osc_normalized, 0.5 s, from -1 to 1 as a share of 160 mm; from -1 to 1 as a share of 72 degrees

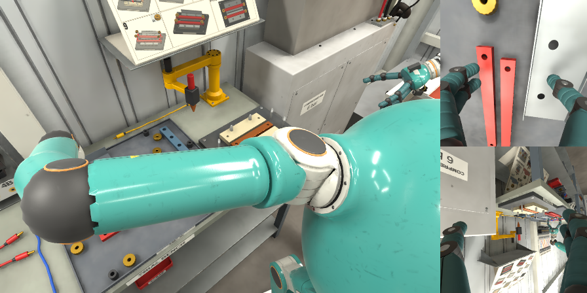R 398 -284 152, 26 79 -56, -95 31 0, 126, tips 0 -75 146, 12 74 147, -12 74 147. L 275 634 46, -10 -5 -99, 92 37 -11, 93, tips 0 56 145, 12 -54 147, -12 -54 147. Base. Camera -146 431 683, 64 -20 -74, -29 -96 0

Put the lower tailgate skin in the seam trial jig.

[0.000, 0.000, 0.000, 0.000, 0.000, 0.000, -1.00, 0.000, 0.000, 0.000, 0.000, 0.000, 0.000, 0.000, 0.000, 0.000, 0.287, 0.112, 0.000, 0.009, -0.024, 0.000, -0.48, 0.000, 0.000, 0.000, 0.000, 0.000, 0.000, 0.000, 0.000, 0.000, 0.000, 0.000, 0.000]
